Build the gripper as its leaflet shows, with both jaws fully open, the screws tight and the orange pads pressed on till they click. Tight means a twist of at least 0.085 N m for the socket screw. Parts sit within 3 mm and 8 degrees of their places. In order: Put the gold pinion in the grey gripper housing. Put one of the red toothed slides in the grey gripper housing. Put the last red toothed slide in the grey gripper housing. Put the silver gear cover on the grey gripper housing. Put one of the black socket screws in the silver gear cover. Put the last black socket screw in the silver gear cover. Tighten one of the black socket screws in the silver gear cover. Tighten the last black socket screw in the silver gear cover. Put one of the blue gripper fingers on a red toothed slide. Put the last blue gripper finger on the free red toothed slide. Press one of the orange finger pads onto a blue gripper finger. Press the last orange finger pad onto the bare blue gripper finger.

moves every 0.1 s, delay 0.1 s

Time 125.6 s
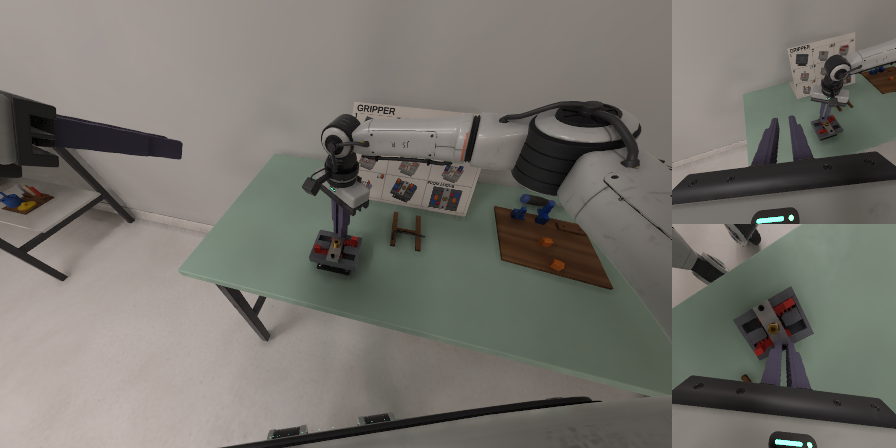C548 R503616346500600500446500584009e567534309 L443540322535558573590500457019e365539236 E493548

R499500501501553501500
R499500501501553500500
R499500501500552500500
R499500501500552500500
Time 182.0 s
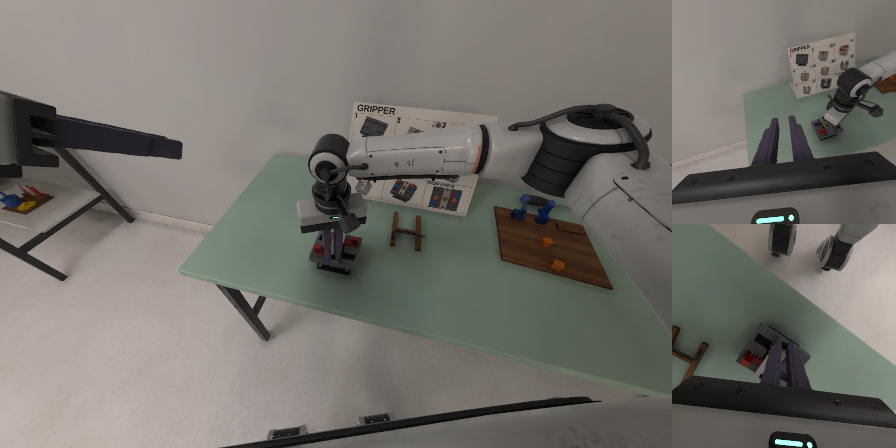C548 R498616327500600500401500490009e570535308 L443540322535558573590500457019e365539236 E493548

R500500500500553501500
R499500500500552501500
R499500501500552500500
R499500500500553500500
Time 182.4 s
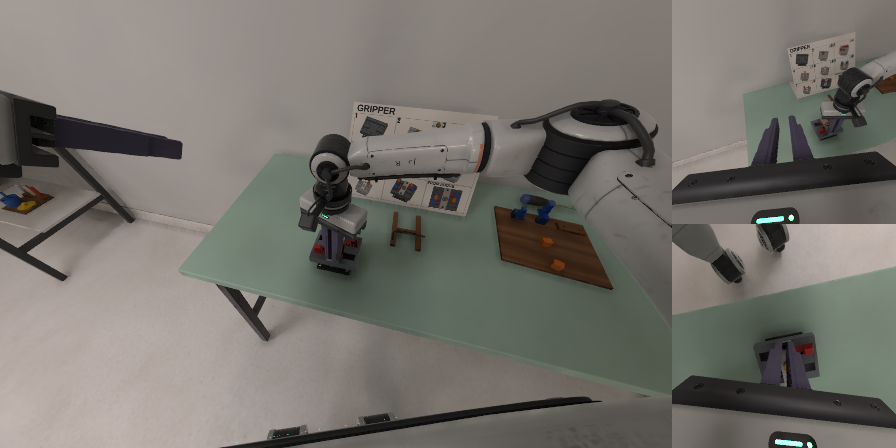C548 R498616327499600500423500564009e570534308 L443540322535558573590500457019e365539236 E493548

R499500501501553500500
R500500501501552500500
R500500501500552500500e499497500
R500500501500553500500
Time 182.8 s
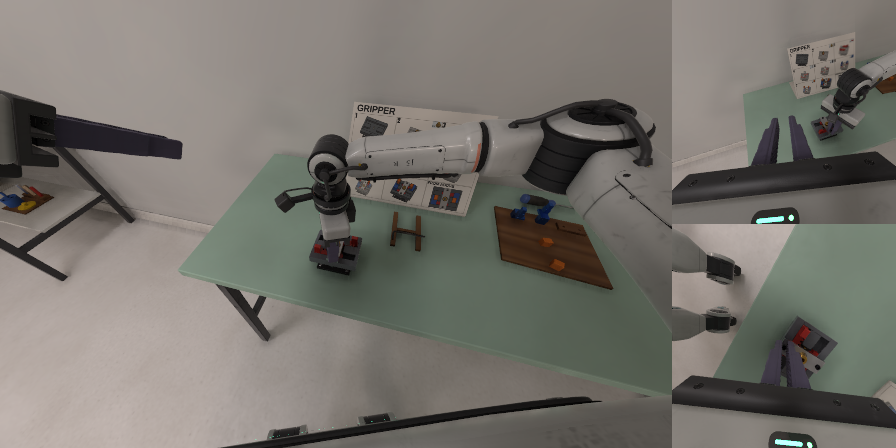C548 R498616327500600500493500600008e569534308 L443540322535558573590500457019e365539236 E493548

R500500501501553500500
R500500501501553500500
R500500501500553500500
R501500500500552500500e498495500
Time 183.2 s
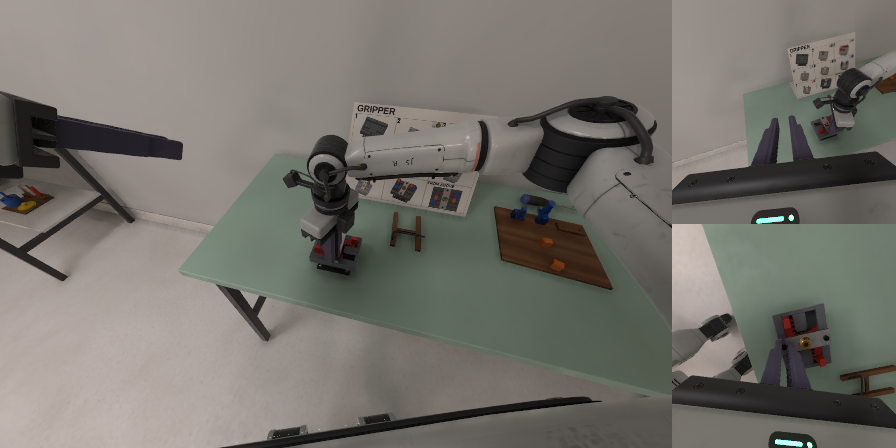C548 R498616327501600500567499574009e569533308 L443541322535558573590500457019e365539236 E493548

R501500500500552500500
R500500500500553500500
R500500500500553500500
R500500500500552500500
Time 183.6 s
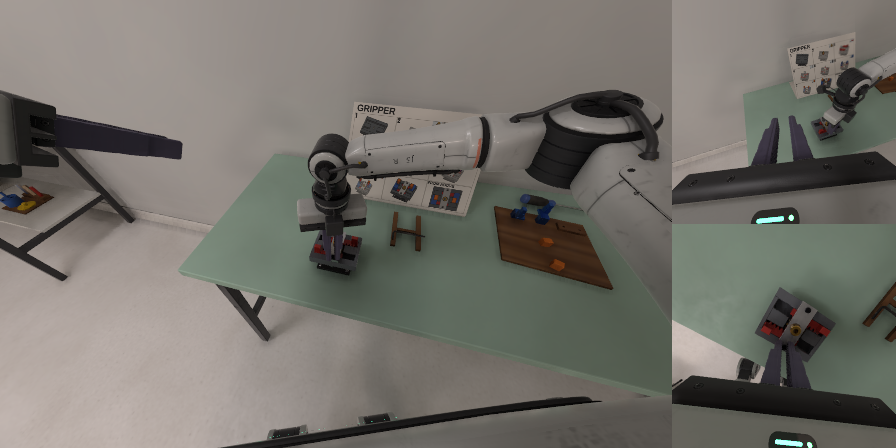C548 R498616328500600500600500504009e569531308 L443540322535558573590500457019e365538236 E493548

R500500499500552500500
R500500499500553500500
R499500500500553500500
R499500500500553500500
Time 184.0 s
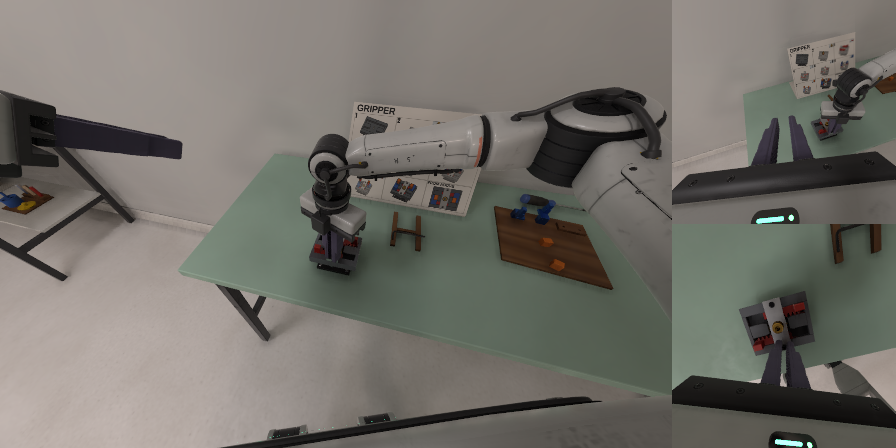C548 R499616327500600500573500431009e569531308 L443540322535558573590500457019e365539236 E493548

R499500500500549500500e497495500
R499500501500530500500
R500500501500510500500
hold
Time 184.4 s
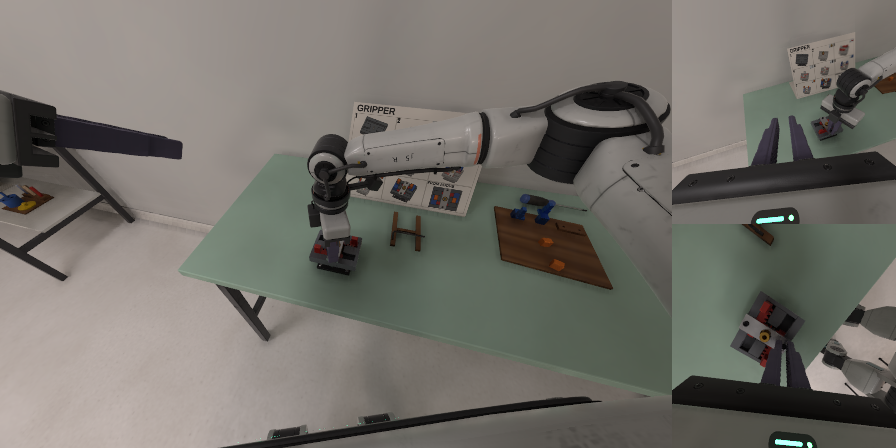C548 R498616327500600500515499401008e568529308 L443540322535558573590500457019e365539236 E493548

hold
R500500501500500500515
R500500501500500500508
hold
hold
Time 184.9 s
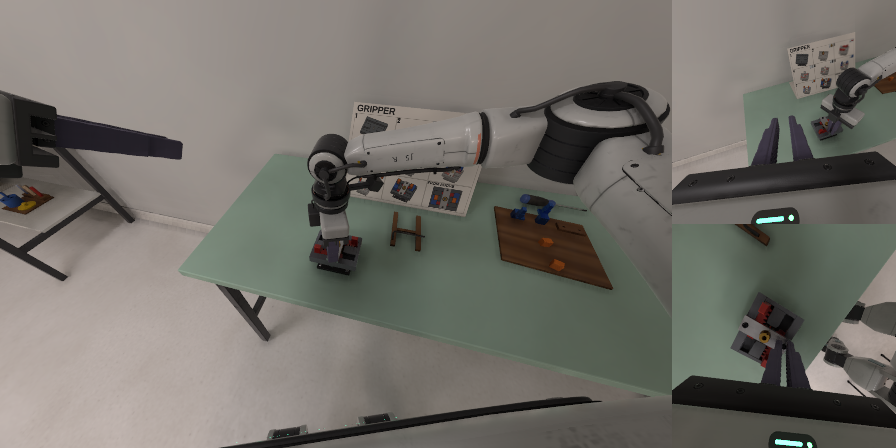C548 R498616327500600499514499401009e568530308 L443541322535558573590500457019e365539236 E493548

hold
hold
R500498500500497500500
R500494500500493500500
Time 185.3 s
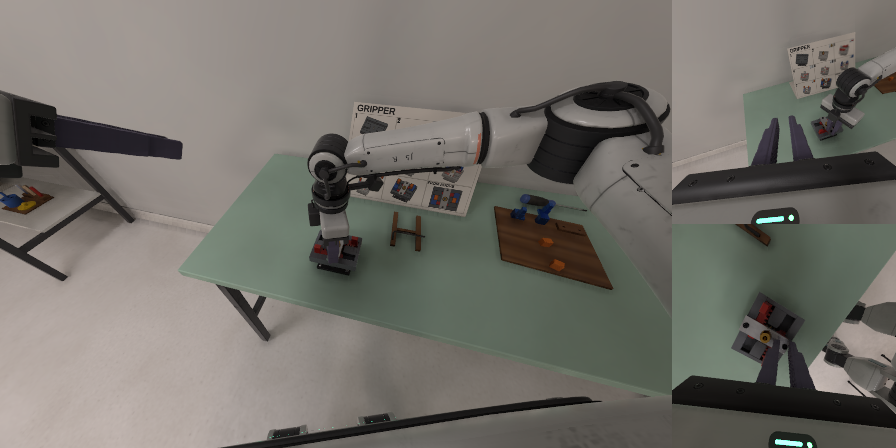C548 R498616328500600499514499401016e568530308 L443541322535558573590500457019e365539236 E493548

R500491499500489500500
R500490499500487500500
R500491500500488500500
R500493500500490500500
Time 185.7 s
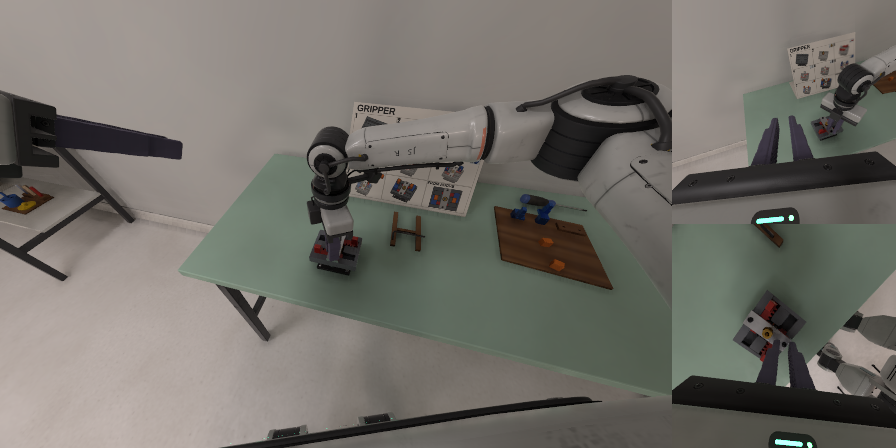C548 R498613327500600500529500404016e569528308 L443541322535558573590500457019e365539236 E493548

R500495500500483500500
R500498500500469500500
R500500500500458500500
R500500500500455500500
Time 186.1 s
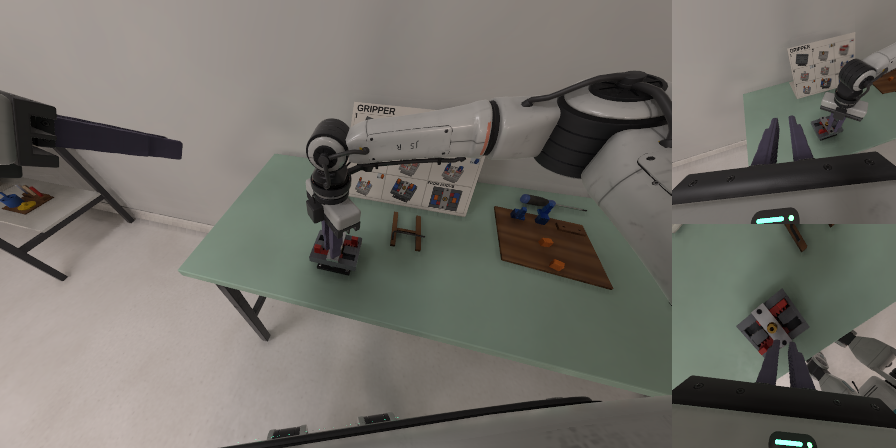C548 R498610327500600500556500417016e569528308 L443541322535558573590500457019e365539236 E493548

R500500500500455500500
R500500500500454500500
R500500500500454500500
R500500500500455500500
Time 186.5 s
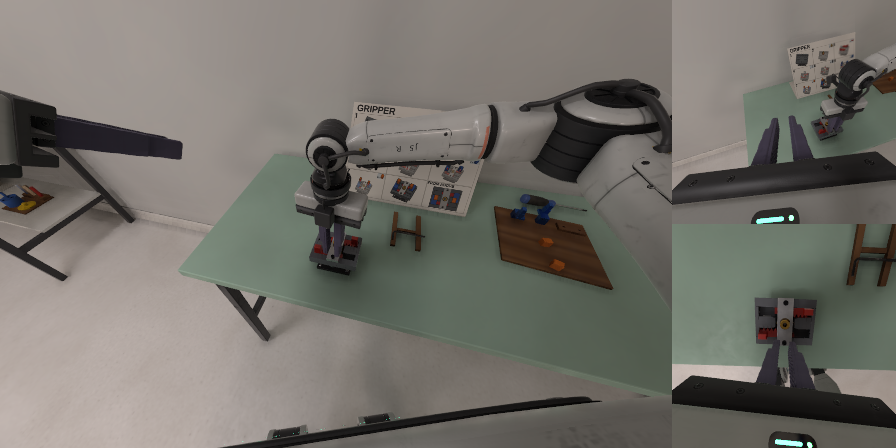C548 R498610327500600500596500473016e569529308 L443541322535558573590500457019e365539236 E493548

R500500500500465500500
R500500500500483500500
hold
hold
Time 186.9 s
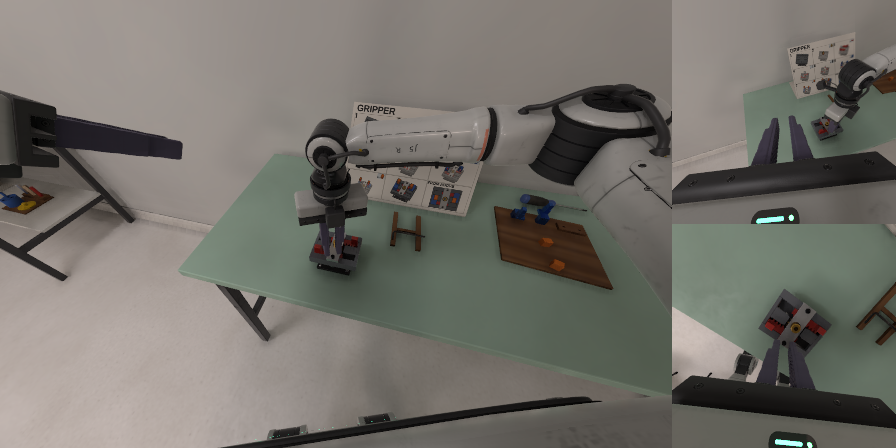C548 R498610327501600500598500522016e570530308 L443541322535558573590500457019e365539236 E493548

R510494503502502500504
R522489506504503500503e520488496
R535491510506503500500e531489493
R545497513507504499505e540492489
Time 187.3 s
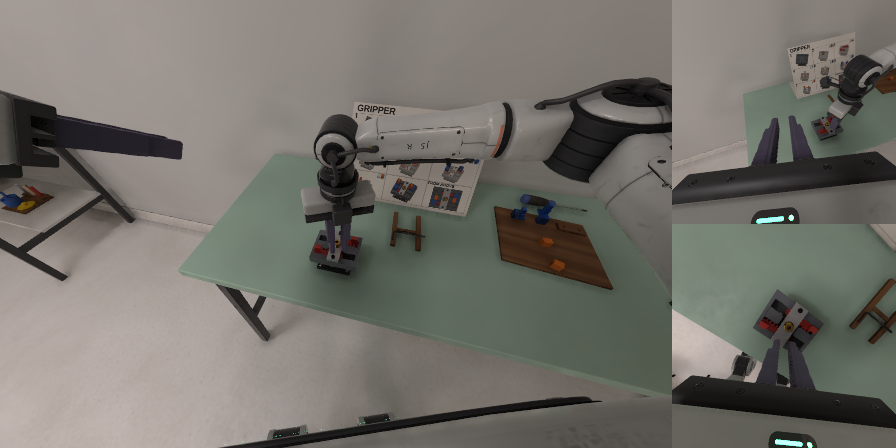C548 R503608329501600503598499520016e574528307 L443541322535558573590500457019e365539236 E493548

R550500514507505499500
R551500514508505499505
R552500514508505499500
R552499515508505499500
